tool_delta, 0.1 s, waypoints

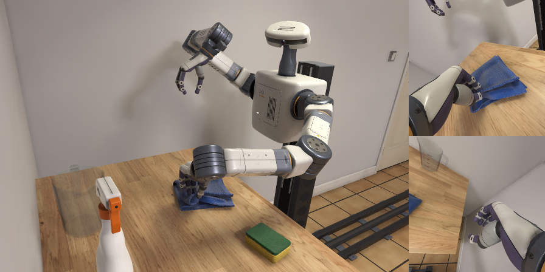R -41 254 1075, 0 100 0, -98 0 -22, 32, tips 15 23 125, 21 70 125, 4 70 125, -13 71 122, -28 73 109. L 3 473 733, -5 98 21, 24 21 -95, 0, tips 15 -37 125, 21 -52 126, 4 -50 126, -12 -47 122, -28 -49 110. Camera 521, 2 38 93, 100 -4 0

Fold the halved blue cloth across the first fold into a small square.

R500500501500500499499t500500500i500500500m500500500r500500500l500500500 L498499514500500500500t502479492i498513495m501505498r500501500l500500500
